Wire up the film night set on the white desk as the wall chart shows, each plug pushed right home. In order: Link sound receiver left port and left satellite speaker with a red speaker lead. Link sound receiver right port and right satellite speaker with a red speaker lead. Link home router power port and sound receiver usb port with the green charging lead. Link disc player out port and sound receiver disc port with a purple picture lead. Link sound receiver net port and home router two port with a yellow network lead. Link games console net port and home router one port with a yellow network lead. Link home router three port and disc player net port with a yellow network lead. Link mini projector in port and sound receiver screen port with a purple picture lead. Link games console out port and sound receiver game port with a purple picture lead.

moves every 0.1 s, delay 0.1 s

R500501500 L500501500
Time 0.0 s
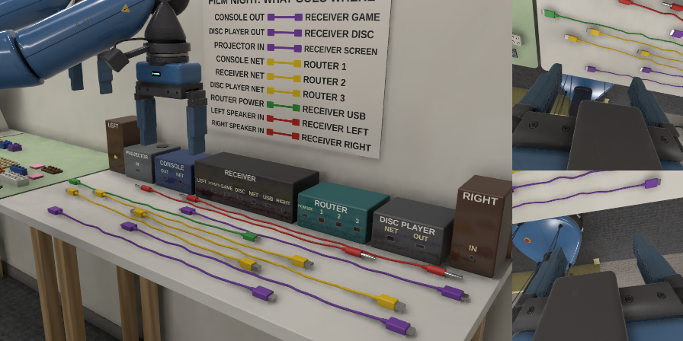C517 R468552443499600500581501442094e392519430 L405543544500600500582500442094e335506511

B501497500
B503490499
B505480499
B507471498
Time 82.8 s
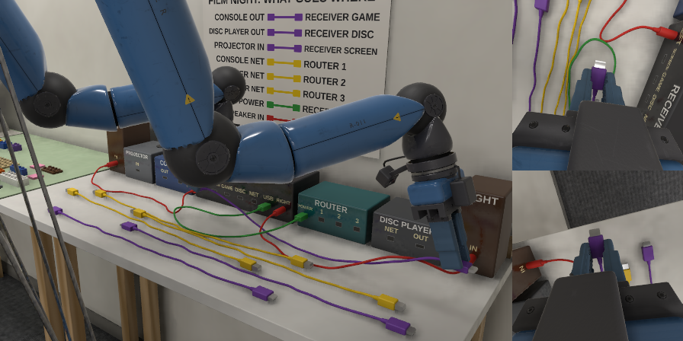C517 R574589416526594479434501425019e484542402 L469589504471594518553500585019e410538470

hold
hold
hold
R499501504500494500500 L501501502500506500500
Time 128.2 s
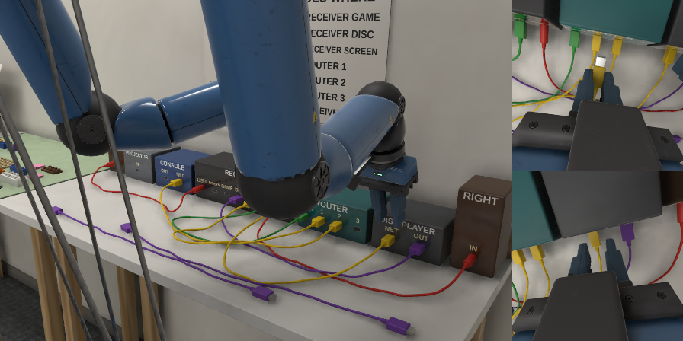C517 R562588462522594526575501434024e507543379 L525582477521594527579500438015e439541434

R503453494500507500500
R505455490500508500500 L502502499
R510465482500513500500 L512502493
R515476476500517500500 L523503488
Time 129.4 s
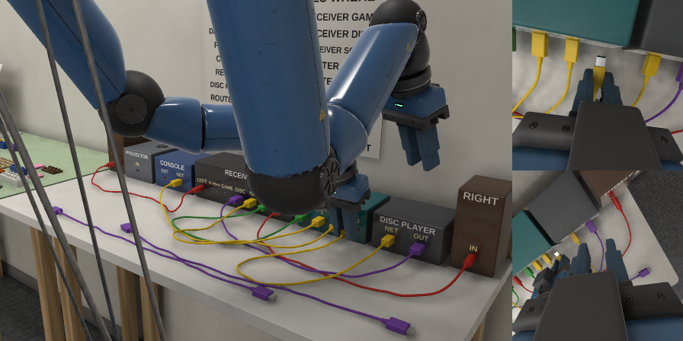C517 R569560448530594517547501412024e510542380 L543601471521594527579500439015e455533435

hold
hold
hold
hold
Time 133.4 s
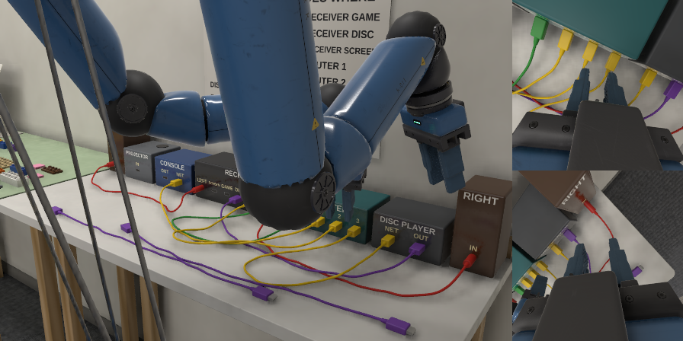C517 R576565433533594511526502403032e508544374 L538591472513594530593499464028e455533435

R520520460500518500500 L460502496498473500500
R518518460500519500500 L461502495498474501500
R518517460499519500500 L461502494498474501500
R519517460499518500500 L461502494498474500500
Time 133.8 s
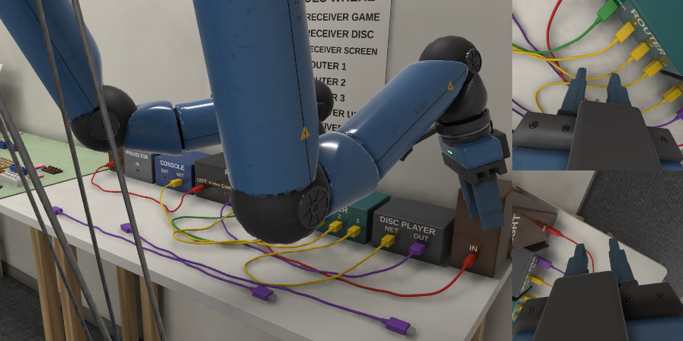C517 R585573416534594501498501400032e506545368 L521591470501595530600498503032e445539433

R518518460499518500500 L460501494498473500500
R517518460500519500500 L460501494498474500500
R518518460500519500500 L460502494498474500500
R519518460499518500500 L460502495498474500500
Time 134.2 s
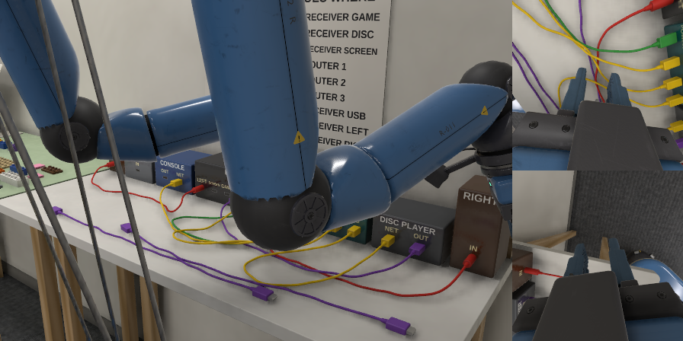C517 R593581397532594491470501405032e506545365 L503590468491596525591498542032e434542431

R519516461499517500500 L461501495499475499500
R517515464500516500500 L463501495499476499500
R513513471500514500500 L470501495499480500500
R510511479499510499500 L479501496499485500500
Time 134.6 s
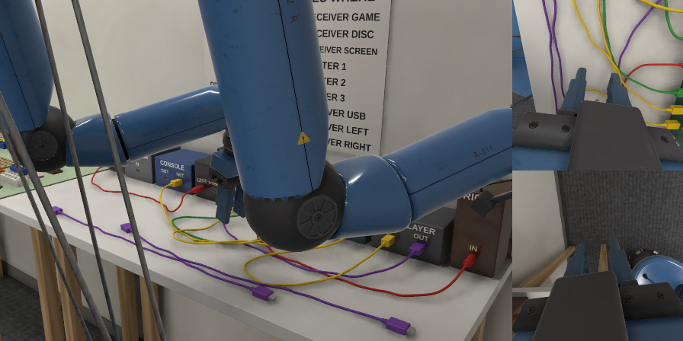C517 R600587381528595483446500416032e510545364 L487590465484597518569498572032e423545428

R506507489499505499500 L489501498499492500500
R501503496
hold
R499502500500500500500
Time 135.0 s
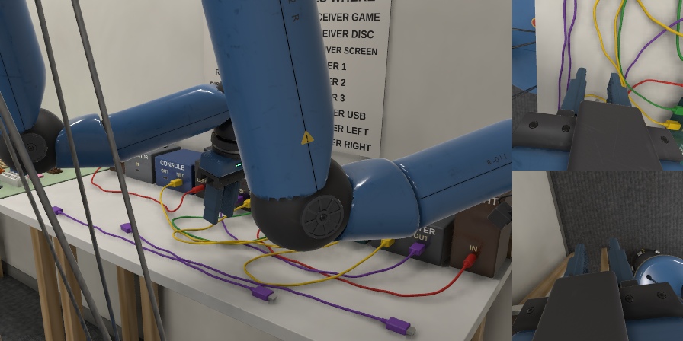C517 R602589376527594480441500419032e511545363 L483590464482597516561499579032e420546427

hold
B499506500
B498515500
R499500501 L498502501 B496526500
B495536500
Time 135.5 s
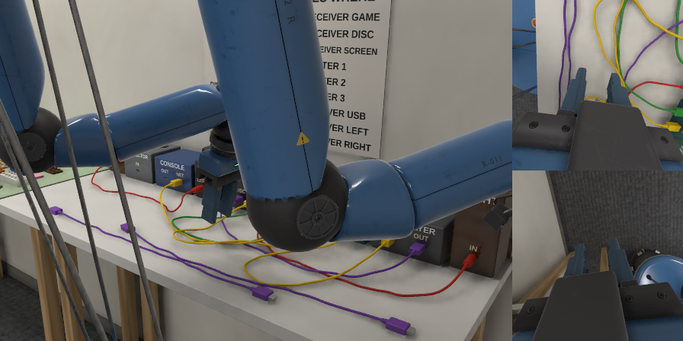C517 R600590377527594480441500419032e508545365 L481590465482597516562499579032e417546429

B495544500
B494549500
B493553500
B493554500
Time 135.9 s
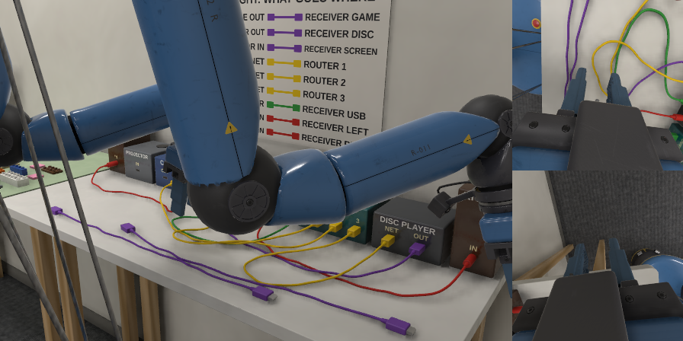C517 R584589387527594480441500419032e493545374 L464590475482597516562499579032e401546438

B494554500
B494550500
B494545500
B495539500
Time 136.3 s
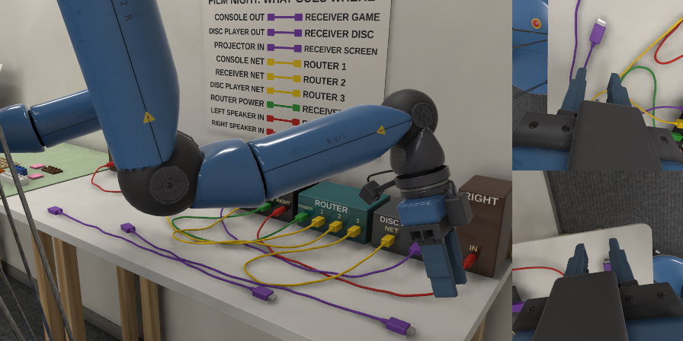C517 R563589399527594480441500419032e472545386 L443590487482597516562499579032e381546450

B497530500
B498519500
B499509500
hold
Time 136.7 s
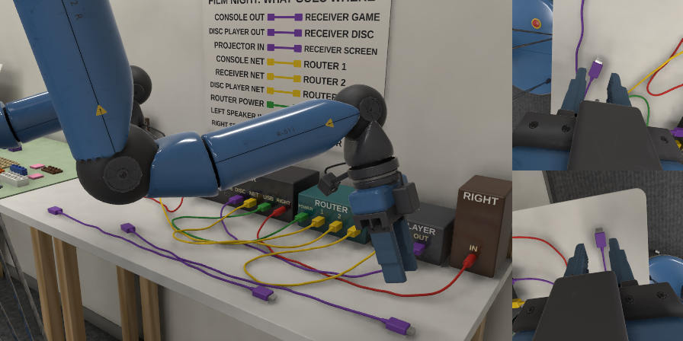C517 R551588407528594480441500419032e460545393 L431590495483597515562499579032e369546457

hold
hold
hold
hold
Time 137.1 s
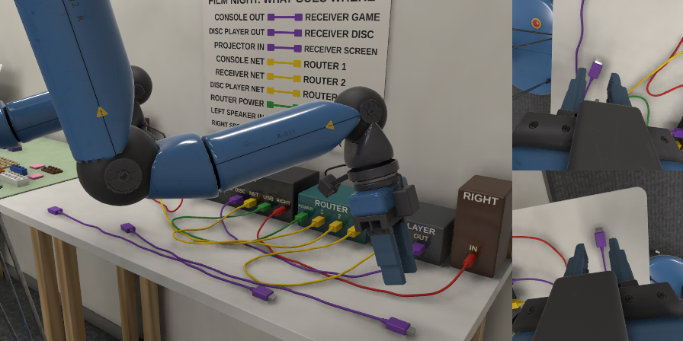C517 R551589406527594480441500419032e460545394 L432590494482597516562499579032e368546458

R499500500 L501507498502506502500
L503512496504512505500
L504514496504513506500
L505512496504512505500
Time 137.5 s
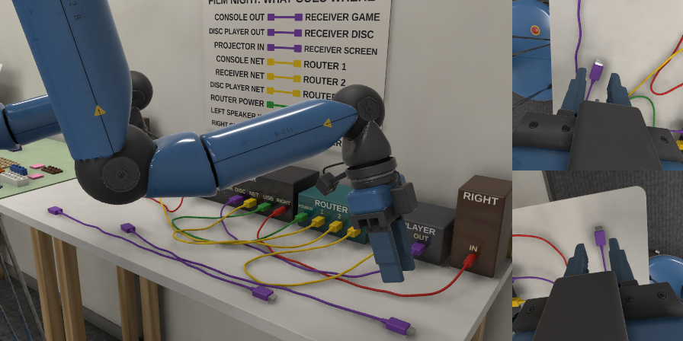C517 R551589407527594480441500419032e460545394 L432592494480596520568499573032e368546457

L503508498503507503500
hold
hold
hold
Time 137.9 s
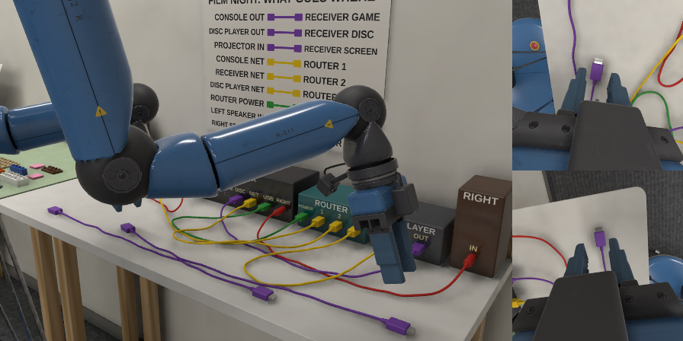C517 R551589407527594480441500419032e460545394 L433595493478594526576500565032e370545457

R500513500 L500512499
R500524499500501500500 L500522499500501500500
R499528499500502500500 L500524499
R500528499 L501522500
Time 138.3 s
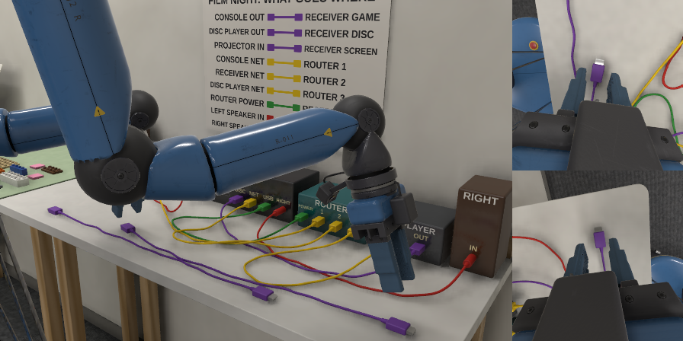C517 R551594406527594480440500420032e459545394 L433600493478594526576500564032e369546457

R500526500501501499500 L501518500
R501523500 L500515500
R500519500500501500500 L500509500
R500515500
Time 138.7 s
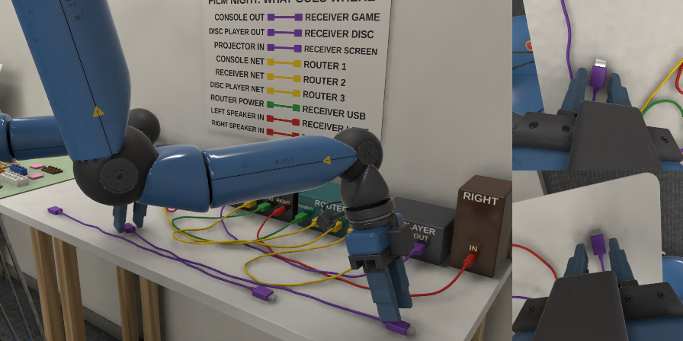C517 R551605406527594480439501421032e459545393 L433607493478594526577500564032e370545457

R500510500
hold
hold
R500502499500500500468 L500502500499500500468
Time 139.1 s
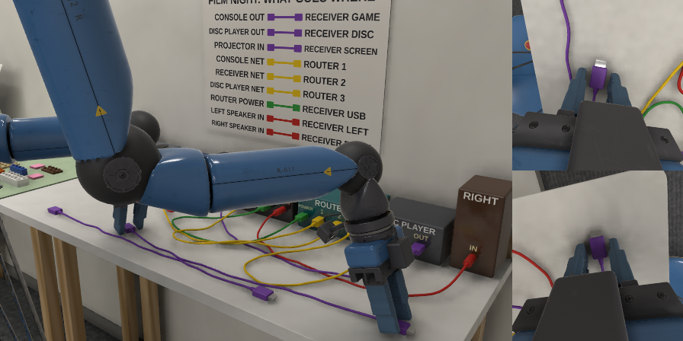C517 R551608406527594480438501421032e460545394 L433608493478594526577500564032e370545457

hold
R500502500 L500502500500500500500
hold
hold
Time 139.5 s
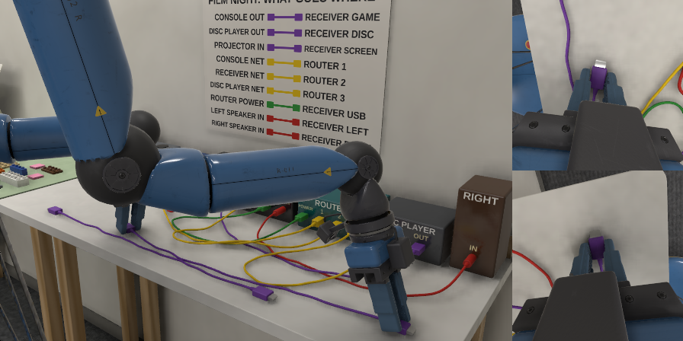C517 R551608406527594480438501421019e460545394 L433608493478594526577500564019e370545457

hold
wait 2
R501491504500496500500 L501495500500502500500
R502479510500492500500 L503487501500505500500
R505474523500492500500 L506482505500506500500
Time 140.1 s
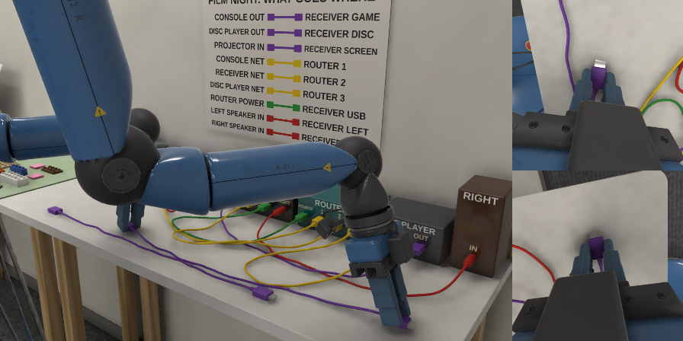C517 R551605408528594481442501419019e459545394 L434606493479594526578500562019e370546457

R509475536500493500500 L509481511500506500500
R510477543500493500500 L511483518500505500500
R508480545500493500500 L513486524500504500500
R498484547500491500500 L514487527500503500500
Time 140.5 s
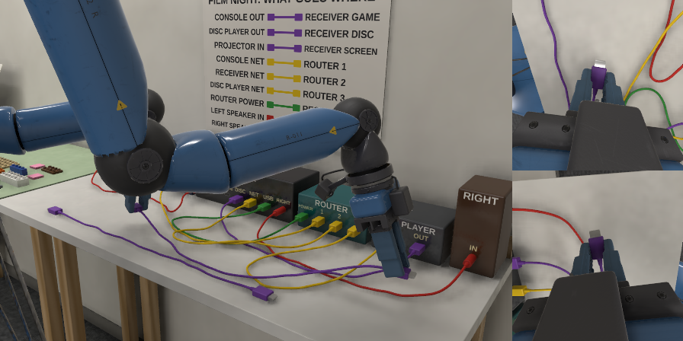C517 R555593423530594484451501413019e464543398 L438597499482594528583500556019e372545458

R487488547501488500500 L513487527501504500500
R477493543501486500500 L509487528501506500500
R470497539500486500500 L504487530500508500500
R465500536500485501500 L498490532500510500500
